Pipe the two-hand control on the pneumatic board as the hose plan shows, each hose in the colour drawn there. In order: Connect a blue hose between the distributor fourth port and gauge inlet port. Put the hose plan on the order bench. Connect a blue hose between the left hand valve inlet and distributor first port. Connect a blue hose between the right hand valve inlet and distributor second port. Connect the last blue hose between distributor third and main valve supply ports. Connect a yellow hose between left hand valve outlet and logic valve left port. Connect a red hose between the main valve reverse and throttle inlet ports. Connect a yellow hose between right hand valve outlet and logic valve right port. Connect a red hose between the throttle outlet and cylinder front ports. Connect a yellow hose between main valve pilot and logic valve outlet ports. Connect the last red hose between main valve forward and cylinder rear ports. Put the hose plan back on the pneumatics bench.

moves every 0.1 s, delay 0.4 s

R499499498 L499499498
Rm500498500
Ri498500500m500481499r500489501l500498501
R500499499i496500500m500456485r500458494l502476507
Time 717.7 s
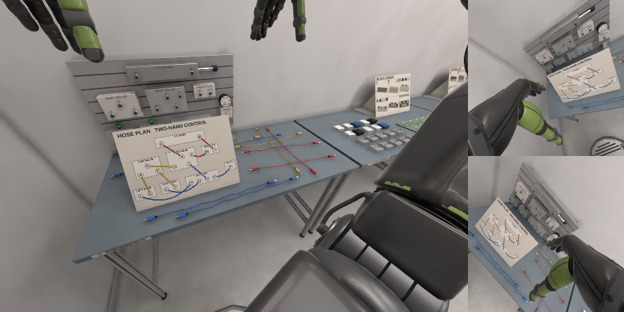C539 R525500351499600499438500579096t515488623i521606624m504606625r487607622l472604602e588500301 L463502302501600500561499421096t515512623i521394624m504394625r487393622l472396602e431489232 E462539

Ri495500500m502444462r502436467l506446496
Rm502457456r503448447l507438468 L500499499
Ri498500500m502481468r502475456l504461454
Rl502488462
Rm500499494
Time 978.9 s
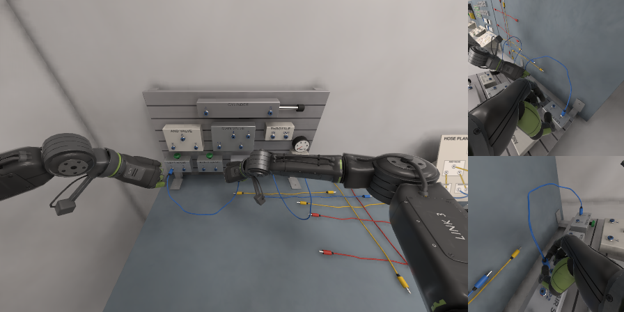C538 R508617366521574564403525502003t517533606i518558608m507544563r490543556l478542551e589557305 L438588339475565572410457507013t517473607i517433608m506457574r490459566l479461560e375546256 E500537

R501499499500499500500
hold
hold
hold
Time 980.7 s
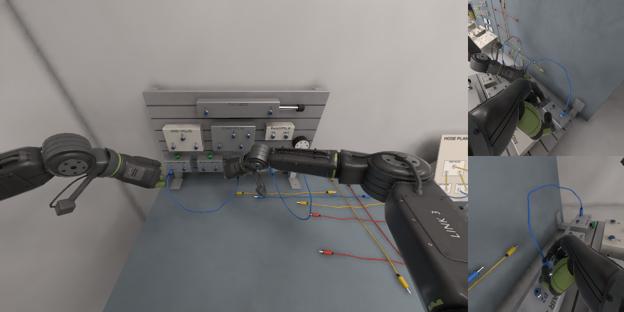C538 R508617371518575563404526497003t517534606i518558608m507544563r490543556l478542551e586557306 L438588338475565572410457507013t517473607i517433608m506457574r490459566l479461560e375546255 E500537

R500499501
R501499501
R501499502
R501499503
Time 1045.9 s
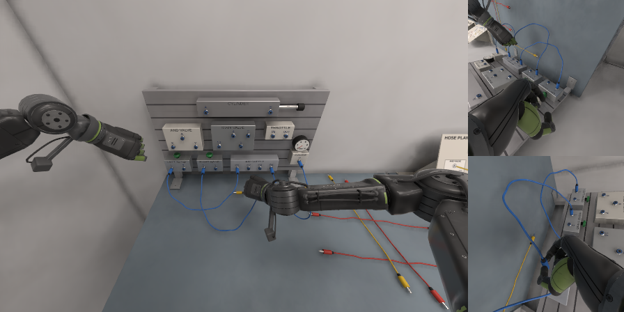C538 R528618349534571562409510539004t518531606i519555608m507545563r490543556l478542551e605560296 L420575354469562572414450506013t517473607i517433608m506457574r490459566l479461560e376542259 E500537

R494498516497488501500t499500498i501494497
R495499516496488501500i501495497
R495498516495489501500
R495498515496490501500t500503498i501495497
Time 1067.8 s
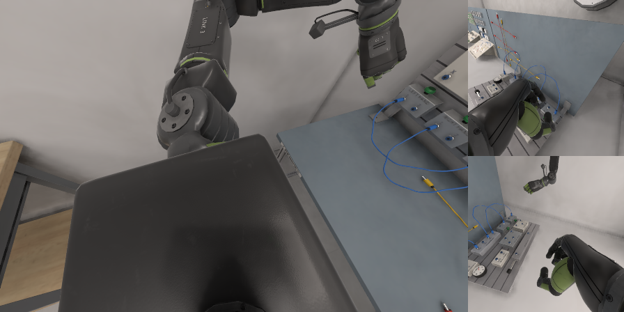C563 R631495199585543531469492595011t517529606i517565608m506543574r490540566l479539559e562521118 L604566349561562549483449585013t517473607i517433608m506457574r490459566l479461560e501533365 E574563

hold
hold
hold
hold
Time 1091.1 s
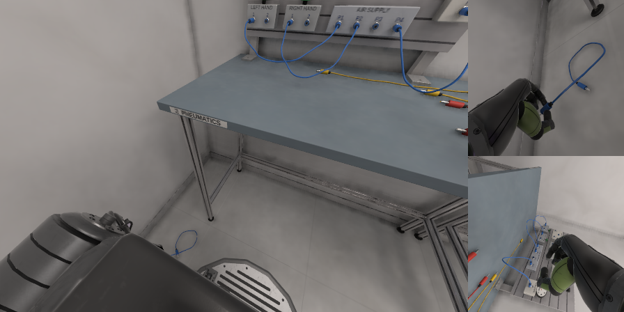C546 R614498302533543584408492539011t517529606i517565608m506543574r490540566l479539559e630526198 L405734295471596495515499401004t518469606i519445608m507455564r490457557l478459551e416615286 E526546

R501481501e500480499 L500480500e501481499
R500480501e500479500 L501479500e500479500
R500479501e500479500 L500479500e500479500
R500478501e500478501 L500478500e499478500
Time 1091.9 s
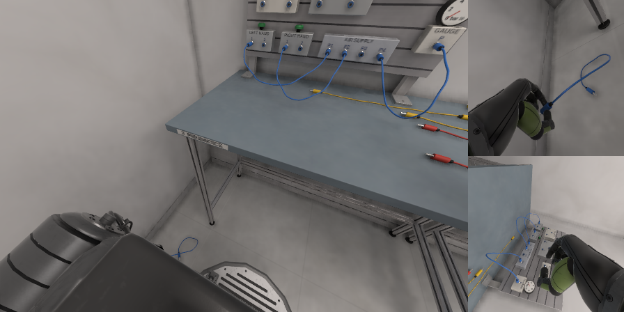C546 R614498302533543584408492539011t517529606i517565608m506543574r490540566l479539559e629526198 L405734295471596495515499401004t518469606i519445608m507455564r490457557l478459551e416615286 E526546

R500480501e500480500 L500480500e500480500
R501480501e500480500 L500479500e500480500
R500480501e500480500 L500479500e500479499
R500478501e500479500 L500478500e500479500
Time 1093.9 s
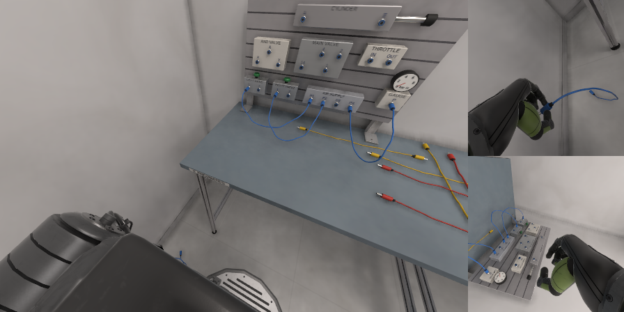C546 R614498302533543584408492539011t517529606i517565608m506543574r490540566l479539559e629526198 L405734295471596495515499401003t517469607i519445608m507455564r490457557l478459551e416615286 E526546

R500479501e500480500 L500479500e500480499
R500482501e501481499 L500482500e503482498
R500486500e501484497 L500486500e506485496
R501490500 L500489500
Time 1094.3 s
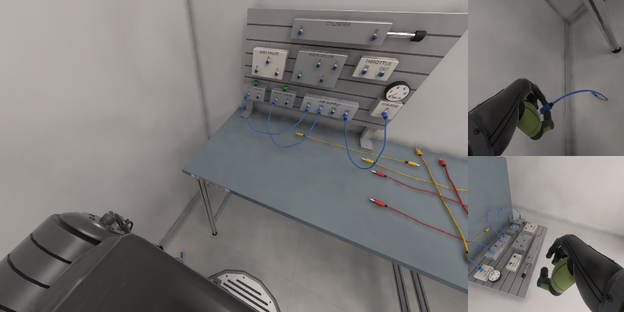C546 R614498302533543584408492539011t517529606i517565608m506543574r490540566l479539559e629526198 L405734295471596495515499401003t517469607i519445608m507455564r490457557l478459551e416615286 E526546

R501493500e500493500 L500492500e501493500
R500496500
hold
hold
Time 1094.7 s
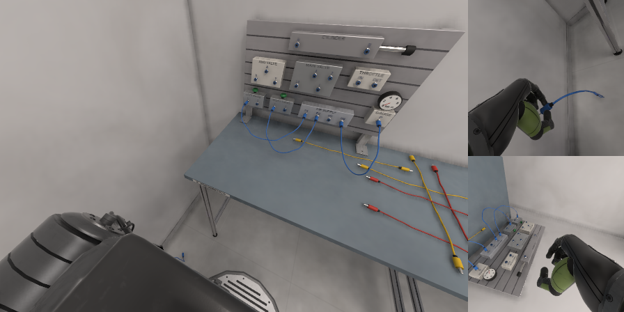C546 R614500302533543584408492539011t517529606i517565608m506543574r490540566l479539559e630527197 L405735295471596495515499401003t517469607i519445608m507455564r490457557l478459551e417616285 E526546

hold
hold
Lt499498498
R500495500e500496500 L500496500e499496500
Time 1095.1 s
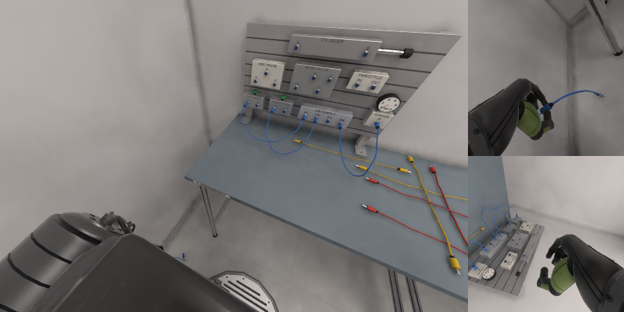C546 R614500302533543584408492539011t517529606i517565608m506543574r490540566l479539559e630526197 L405736295471596495515499401003t517469607i519445608m507455564r490457557l478459551e418616284 E526546

R500488500e500488500 L500488500e499489500
R499480501e500481500 L500480500e499481500
R499475501e500477501 L500475501e498476502
R500474500e500476502 L500474500e497475503
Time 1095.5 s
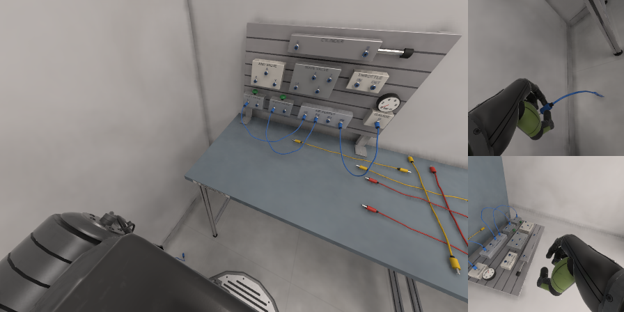C546 R614500302533543584408492539011t517529606i517565608m506543574r490540566l479539559e630526197 L405735295471596495515499401003t517468607i519445608m507455564r490457557l478459551e418616285 E526546

R500476500e500478501 L500476500e498477501
R500481500e500480499 L499481500e502481498
R500490500e501487497 L500490499e505489496
hold
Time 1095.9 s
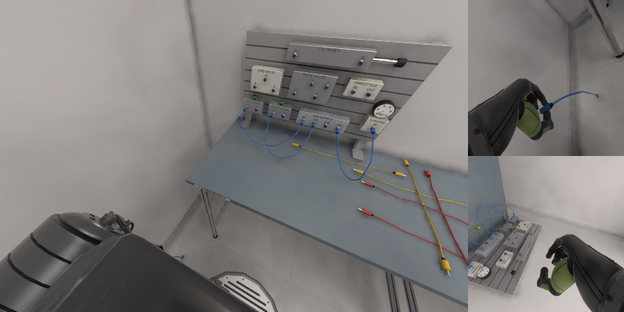C546 R614499302533543584408492539011t517529606i517565608m506543574r490540566l479539559e629526197 L405735295471596495515499401003t517468607i519445608m507455564r490457557l478459551e417615285 E526546

hold
hold
hold
hold
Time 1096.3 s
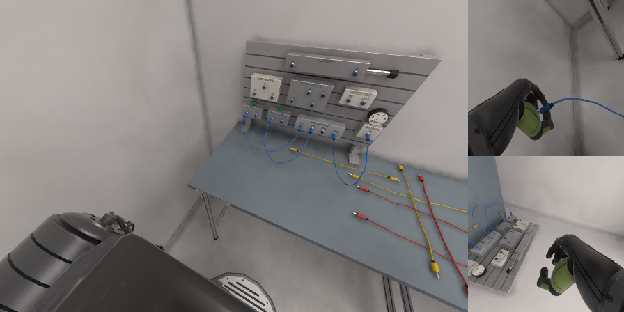C546 R614500302533543584408492539011t517529606i517565608m506543574r490540566l479539559e629526197 L405736295471595495515499401003t516468607i519445608m507455564r490457557l478459551e418616284 E526546

hold
hold
hold
hold
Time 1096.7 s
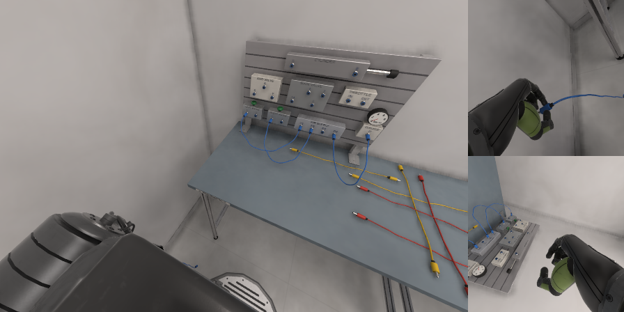C546 R614500302533543584408492539011t517529606i517565608m506543574r490540566l479539559e630526197 L405735295471596495515499401003t516468607i519445608m507455564r490457557l478459551e418616284 E526546

hold
hold
hold
hold
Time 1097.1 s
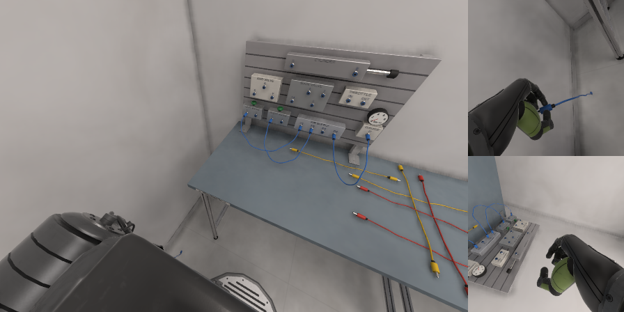C546 R614500302533543584408492539011t517529606i517565608m506543574r490540566l479539559e629526197 L405735295471596495515499401003t516468606i519445608m507455564r490457557l478459551e418616284 E526546

hold
hold
hold
hold
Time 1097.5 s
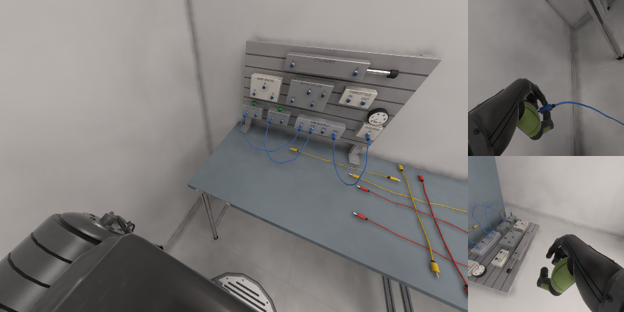C546 R614500302533543584408492539011t517529606i517565608m506543574r490540566l479539559e630526197 L405735295471596495515499401003t516468606i519445608m507455564r490457557l478459551e418616284 E526546

hold
hold
hold
hold
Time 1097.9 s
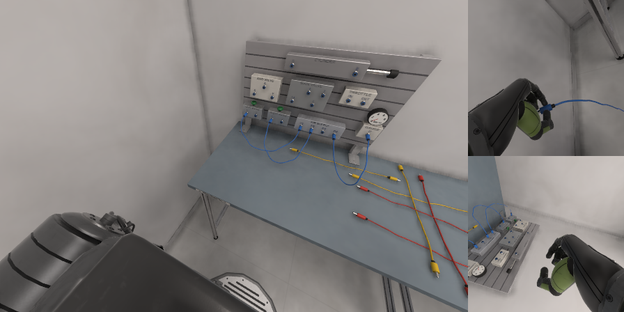C546 R614500302533543584408492539011t517529606i517565608m506543574r490540566l479539559e629526197 L405735295471596495515499401003t516468606i519445608m507455564r490457557l478459551e418616284 E526546

hold
hold
hold
hold
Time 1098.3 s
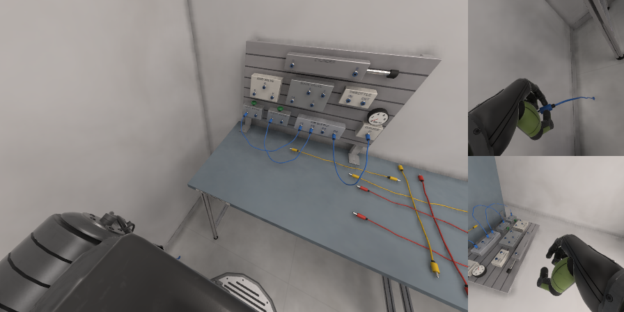C546 R614500302533543584408492539011t517529606i517565608m506543574r490540566l479539559e629526197 L405735295471596495515499401003t516468606i519445608m507455564r490457557l478459551e418616284 E526546

hold
hold
hold
hold
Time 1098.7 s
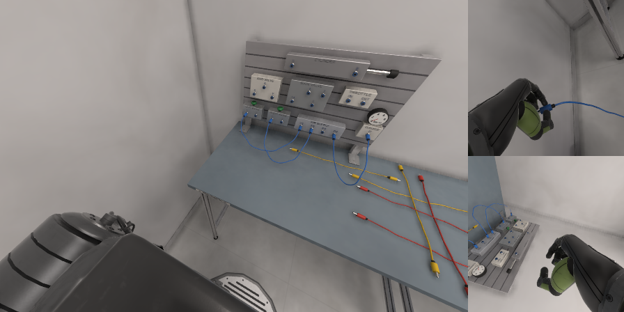C546 R614500302533543584408492539011t517529606i517565608m506543574r490540566l479539559e629526197 L405735295471596495515499401003t516468606i519445608m507455564r490457557l478459551e418616284 E526546

hold
Lt501499498i501504499
hold
hold
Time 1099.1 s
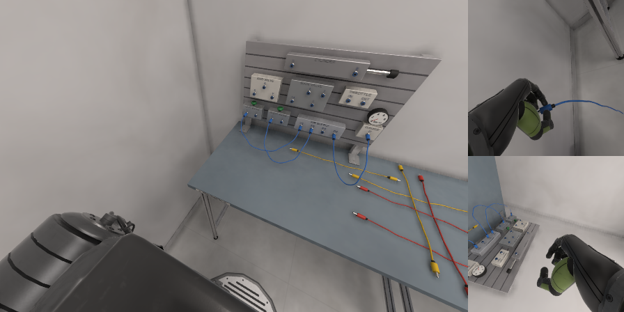C546 R614500302533543584408492539011t517529606i517565608m506543574r490540566l479539559e629526197 L405735295471596495515499401003t516468606i519445608m507455564r490457557l478459551e418616284 E526546

hold
hold
hold
hold
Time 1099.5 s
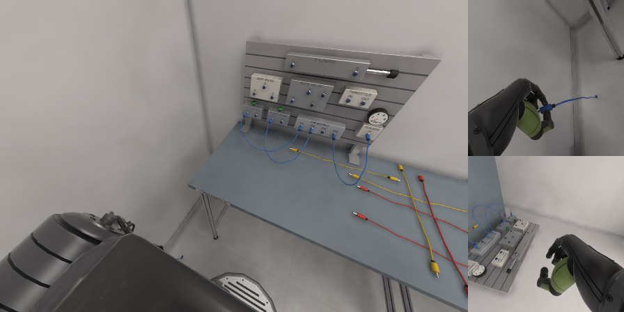C546 R614500302533543584408492539011t517529606i517565608m506543574r490540566l479539559e629526197 L405735295471596495515499401003t517468606i519445608m507455564r490457557l478459551e418616284 E526546

hold
hold
hold
hold
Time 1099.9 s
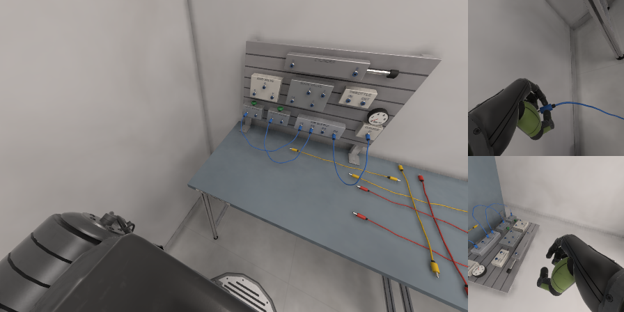C546 R614500302533543584408492539011t517529606i517565608m506543574r490540566l479539559e629526197 L405735295471596495515499401003t517469606i519445609m507455564r490457557l478459551e418616284 E526546

hold
hold
hold
hold
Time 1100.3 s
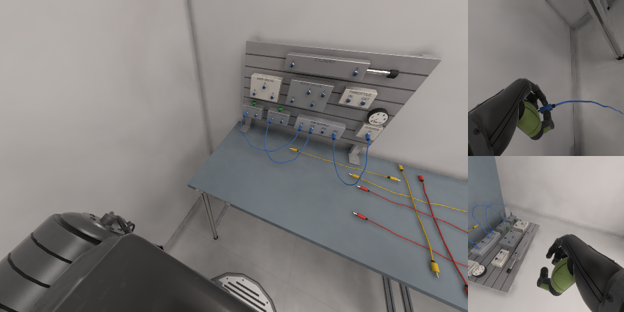C546 R614500302533543584408492539011t517529606i517565608m506543574r490540566l479539559e630526197 L405735295471596495515499401003t517469606i519445609m507455564r490457557l478459551e418616284 E526546

hold
hold
hold
hold
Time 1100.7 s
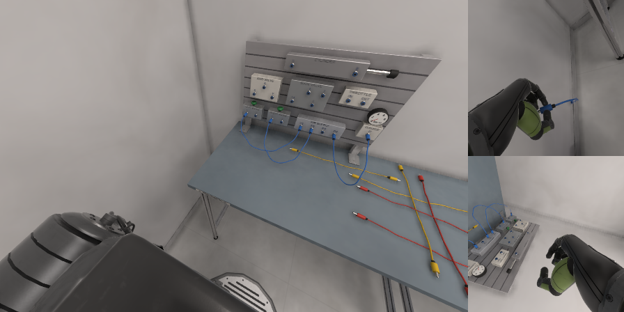C546 R614500302533543584408492539011t517529606i517565608m506543574r490540566l479539559e630526197 L405735295471596495515499401003t517469606i519445609m507455564r490457557l478459551e418616284 E526546

hold
hold
L500494505500501500500
L500488510500503500500
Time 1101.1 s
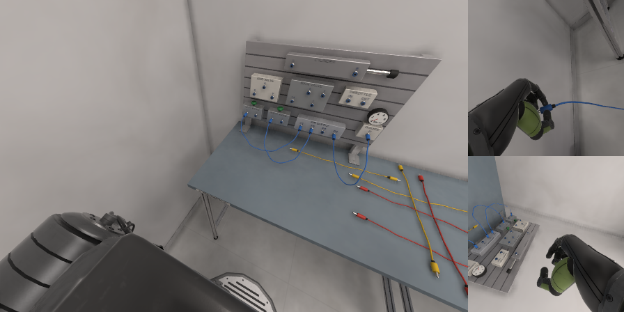C546 R614500302533543584408492539011t517529606i517565608m506543574r490540566l479539559e630526197 L405735295471596495515499401003t517469606i519445609m507455564r490457557l478459551e418616284 E526546

L499482515500505501500
L500478517500506501500
L500474521500507501500
L500473523500507500500t500498499i501504497
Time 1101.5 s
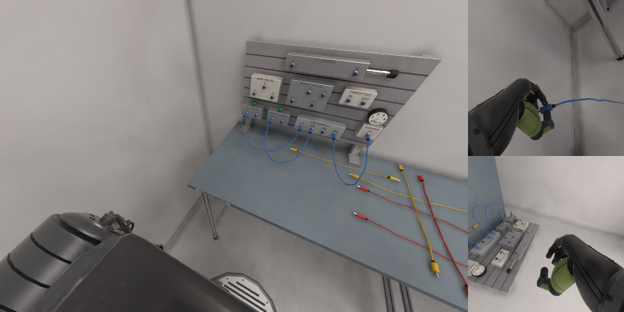C546 R614500302533543584408492539011t517529606i517565608m506543574r490540566l479539559e629526197 L405735296471596495514499401003t517469606i519445609m507455564r490457557l478459551e417615285 E526546

L500472524500507500500t500497498i501505496
L500471524500508501500t500496498i501506496m500500499l500499500e487473517
L500471524500508501500t500499499i500504497
L500472523500507501500
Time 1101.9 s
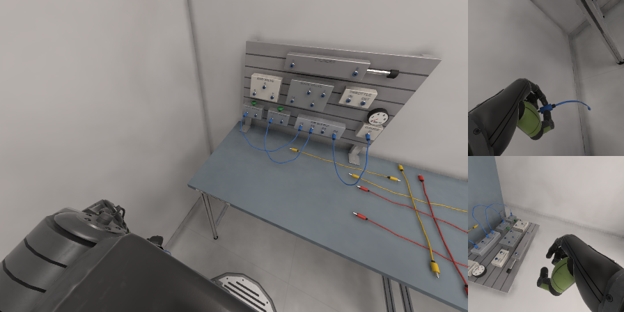C546 R614500302533543584408492539011t517529606i517565608m506543574r490540566l479539559e630526197 L405724304469595498504499400003t517469606i519445609m507455564r490457557l478459551e411607292 E526546

L500473522500507501500
L501472523501508500500m500500501
L502472524501509500500
L504473524501509501500
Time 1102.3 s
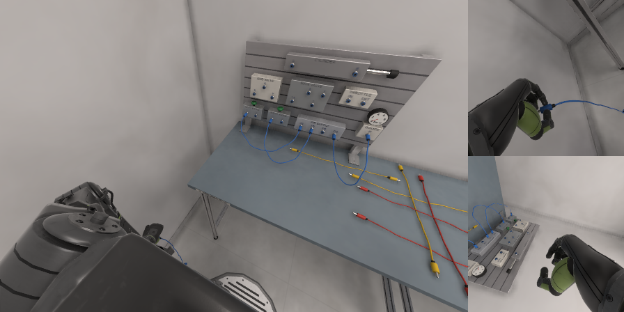C546 R614500302533543584408492539011t517529606i517565608m506543574r490540566l479539559e630526197 L405712315467595501493499400003t517468606i519444608m507455563r490457556l478458551e404595299 E526546

L505473524500509502500
L505473524500510502500
L505473524501510501500
L505473524501509501500
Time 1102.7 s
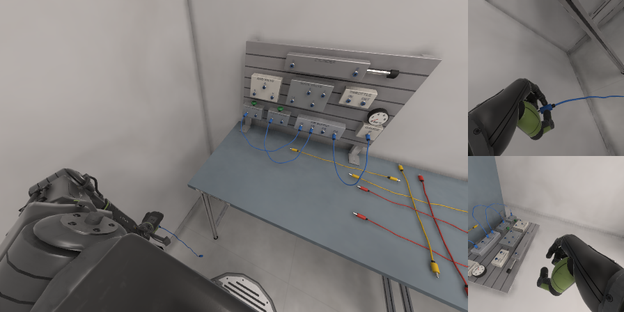C546 R614500302533543584408492539011t517529606i517565608m506543574r490540566l479539559e630526197 L406701325467594506481500402003t517468606i519445608m507455564r490457556l478458551e399584301 E526546

L506473524501509501500
L506473524501509501500
L505473524501509501500
L505473524500510501500
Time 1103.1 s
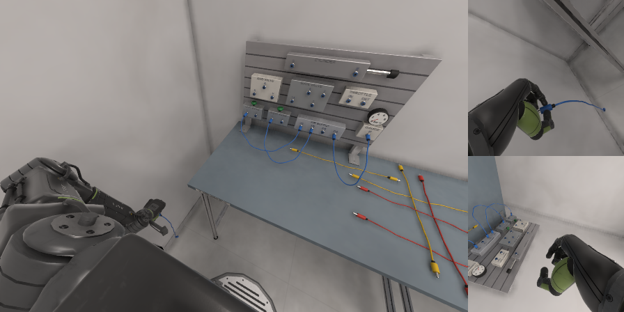C546 R614500302533543584408492539011t517529606i517565608m506543574r490540566l479539559e630526197 L408689336465593512468500405003t518468606i519445608m507455564r490457556l478458551e394574301 E526546

L506472523500510502500
L507471521501509502500
L509470519502509502500
L509469518501509503500
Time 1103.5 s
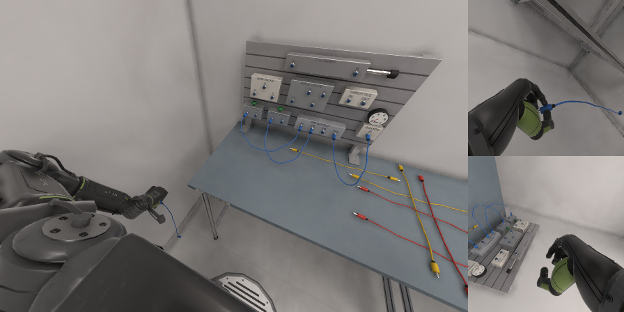C546 R614500302533543584408492539011t517529606i517565608m506543574r490540566l479539559e630526197 L410679346465592516457500410003t518468606i519445608m507455564r490457556l478458551e391565299 E526546

L510469519501509504500
L510469519501509503500
L509470519501509503500
L510470518501509503500
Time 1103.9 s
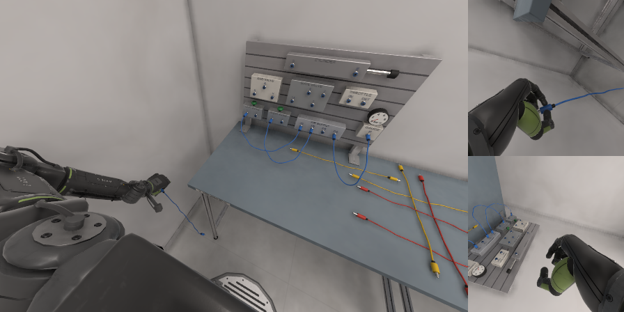C546 R614500302533543584408492539011t517529606i517565608m506543574r490540566l479539559e630526197 L414668355465591522444499417003t518468606i519445608m507455564r490457556l478458551e388559295 E526546

L510470518501509504500
L509470519501510504500
L508470518501510503500
L508469518502509503500
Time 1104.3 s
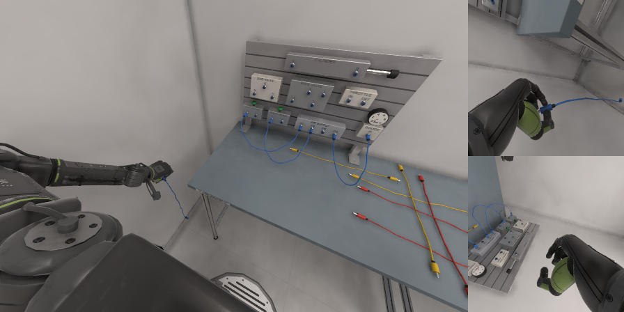C546 R614500302533543584408492539011t517529606i517565608m506543574r490540566l479539559e630526197 L418655364464589528434497425003t518468606i519445608m507455564r490457556l478458551e386555292 E526546

L508469517502509504500t499498498i501505497
L509469515502508504500t499499499i501504498
L509468513503508504500
L509469511503508503500
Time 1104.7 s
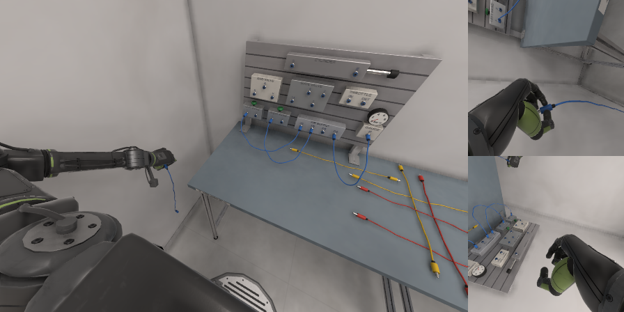C546 R614500302533543584408492539011t517529606i517565608m506543574r490540566l479539559e630526197 L422642372464587534424494435003t518468606i519445608m507455564r490457556l478458551e385552291 E526546

L505480506502505502500
L501492502
hold
L500499499
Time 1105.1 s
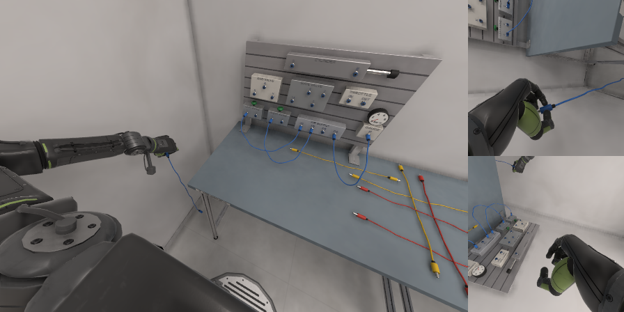C546 R614500302533543584408492539011t517529606i517565608m506543574r490540566l479539559e630526197 L426627380464583543417492446003t517468606i519445608m507455564r490457556l478458551e385551291 E526546

L501497499
L504486504502503501500
L507473510503506503500
L509466513504508504500
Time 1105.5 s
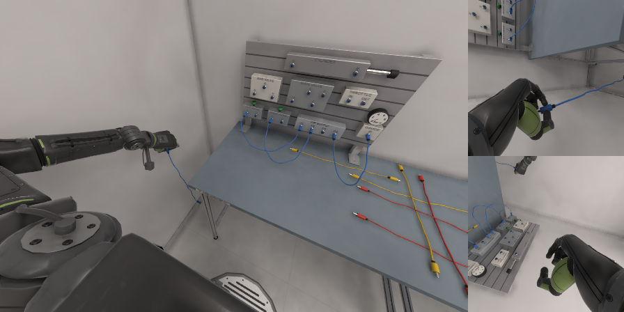C546 R614500302533543584408492539011t517529606i517565608m506543574r490540566l479539559e630526197 L427624382464582545415491448003t517468606i519445608m507455564r490457556l478458551e385551291 E526546

L509466513504508503500
L509466513504508503500
L509467513503508503500
L509466513503507504500
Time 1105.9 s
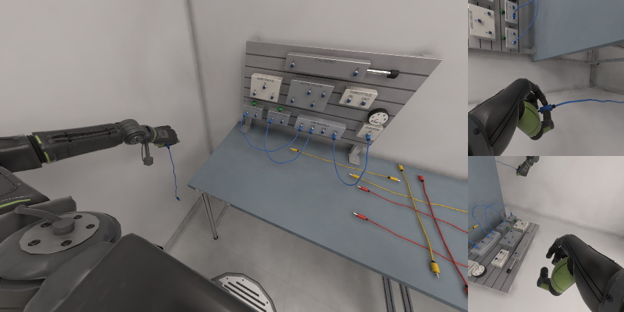C546 R614500302533543584408492539011t517529606i517565608m506543574r490540566l479539559e630526197 L428619384465580548413491451003t517468606i519445608m507455564r490457556l478458551e385550291 E526546

L508467513504507504500
L509466512504508503500
L508466511504507503500
L506464507504506502500
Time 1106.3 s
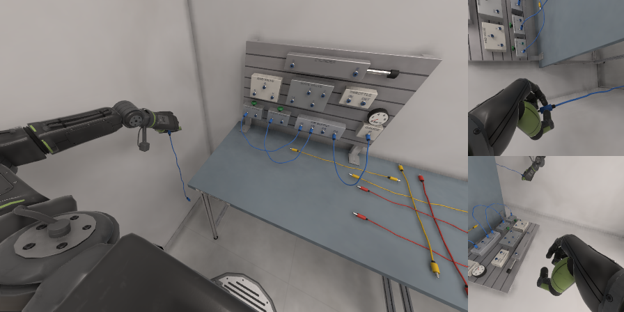C546 R614500302533543584408492539011t517529606i517565608m506543574r490540566l479539559e630526197 L433603391467576557408488463003t517468606i519445608m507455564r490457556l478458551e386551292 E526546

L504463503504504502500
L503463501505504502500
L503462500505504501500
L503462500505503501500
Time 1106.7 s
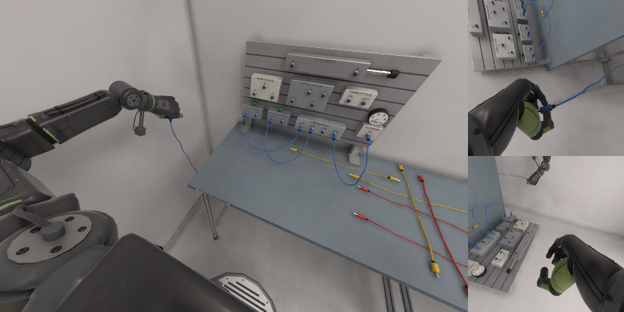C546 R614500302533543584408492539011t517529606i517565608m506543574r490540566l479539559e630526196 L437589397470571564405486472003t517468606i519445608m507455564r490457556l478458551e388552296 E526546

L503463501504503501500
L502463502504504502500
L502463502505504502500
L503463501505504501500
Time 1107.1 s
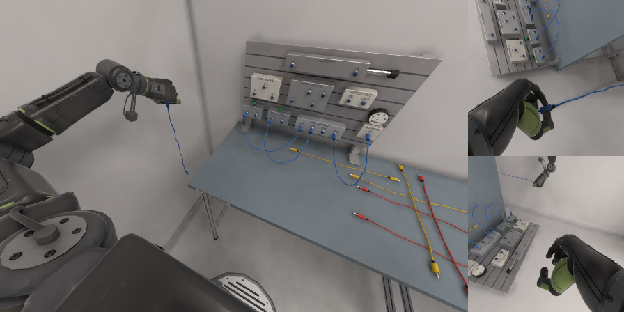C546 R614500302533543584408492539011t517529606i517565608m506543574r490540566l479539559e630526196 L438572398473565571404485477003t517468606i519445608m507455564r490457556l478458551e389552297 E526546

L503463501505503501500
L503462501504503501500
R500500498e500500500 L502462502504504502500e510494513
R502505498500502500500 L503463502505504502500
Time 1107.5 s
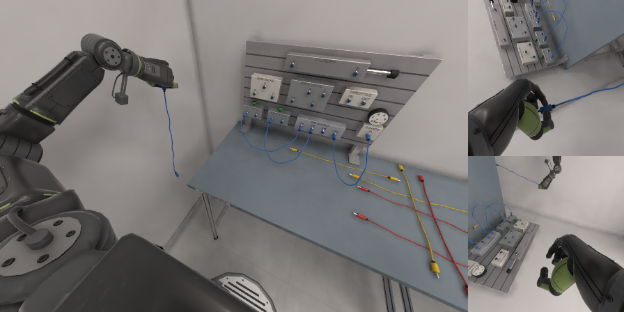C546 R614500302533543584408492539011t517529606i517565608m506543574r490540566l479539559e630526196 L439557400476560576403485481003t517468606i519445608m507455564r490457556l478458551e391552301 E526546

R505512496499504501500 L503463501505504501500
R507519495498506502500 L503464500505504501500
R509524495498508502500 L502462500505503501500
R511528494498510502500 L503462500505503502500
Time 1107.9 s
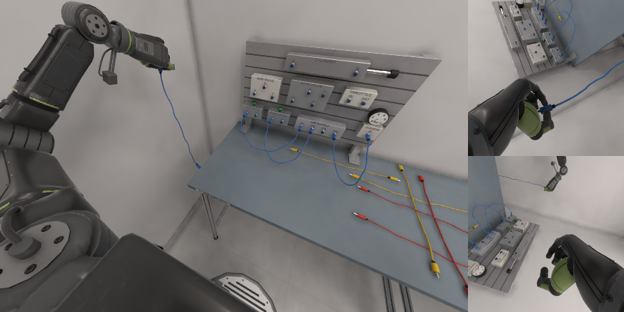C546 R614500302533543584408492539011t517529606i517565608m506543574r490540566l479539559e630526196 L440543401479555580402484485003t517468606i519445608m507455564r490457556l478458551e395551306 E526546

R512531494498511502500 L506463500504504502500
R512532494498511503500 L514470496504505501500
R512532494497510503500 L523476492505506500500
R512531494497510502500 L528480490505507500500
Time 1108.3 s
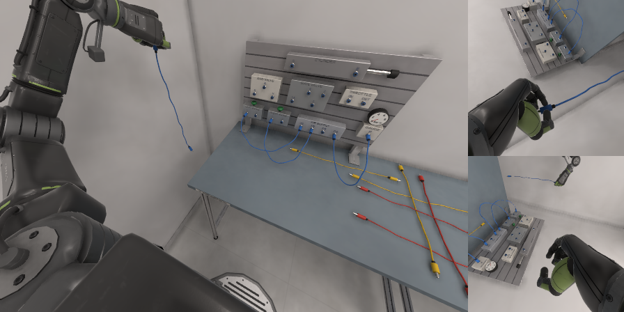C546 R618510301540546579413491549011t517529606i517565608m506543574r490540566l479539559e630530193 L442526402483548586402483490003t517468606i519445608m507455564r490457556l478458551e400548312 E526546

R512532495497511502500 L529480489505508500500
R512531495498511503500 L529482488504508500500
R511531494498510503500 L529486487503506500500
R511531494498510502500 L531492485502505500500
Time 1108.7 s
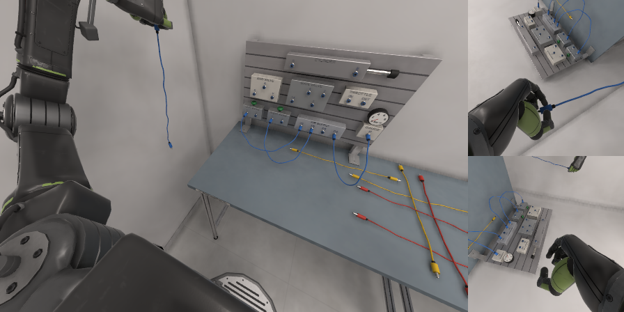C546 R623522299549550572421490561011t517529606i517565608m506543574r490540566l479539559e631538188 L447515401488543589402482496003t517468606i519445608m507455564r490457556l478458551e406544317 E526546

R512532494497511502500 L532496483501504500500e506497504
R512531495497511502500 L532499483500504500500
R510529496498510502500 L529500484500503500500
R506518497499506501500 L518501490
